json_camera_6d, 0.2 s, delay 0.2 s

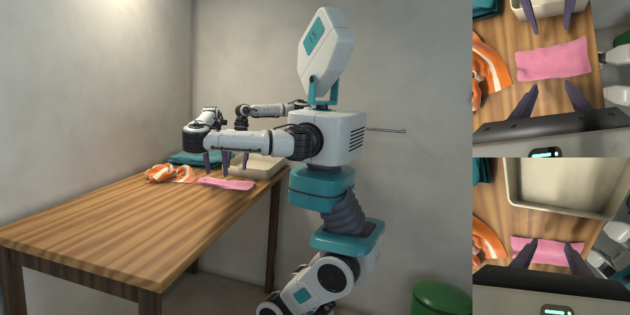R -1 40 1647, -13 99 0, 93 12 -35, 70. L -81 61 1505, 7 88 47, 93 12 -36, 70. Base. Camera 1290, 4 -97 -23
{"right": {"position": [-0.001, 0.040, 1.647], "rotation": [0.347, 0.048, 0.937, 0.929, 0.120, -0.350], "gripper": 0.070}, "left": {"position": [-0.081, 0.061, 1.505], "rotation": [0.370, -0.459, 0.808, 0.927, 0.118, -0.357], "gripper": 0.070}, "base": [0.000, 0.000, 0.000]}

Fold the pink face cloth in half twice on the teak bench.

{"right": {"position": [-0.003, 0.046, 1.646], "rotation": [0.333, 0.146, 0.932, 0.929, 0.118, -0.351], "gripper": 0.078}, "left": {"position": [-0.081, 0.061, 1.505], "rotation": [0.370, -0.459, 0.808, 0.927, 0.118, -0.357], "gripper": 0.070}, "base": [0.000, 0.000, 0.000]}
